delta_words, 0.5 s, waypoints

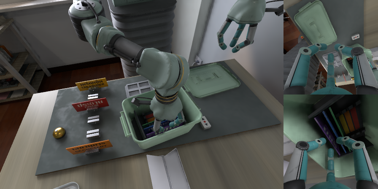R 51 450 240, 4 100 -2, 62 -1 78, 30, tips 0 -23 146, 22 13 147, -19 11 146. L 296 293 452, 0 100 0, 35 0 -94, 23, tips 0 20 146, 17 -10 146, -17 -10 146. Base. Camera 554, -5 76 64, 100 7 0

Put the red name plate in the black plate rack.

R left 36 up 76 away 19 ccw 5 open 1t500500501i498499500m498501500 L right 0 tipaway 0 open 1t500500499i500500500m500500500 B500500500
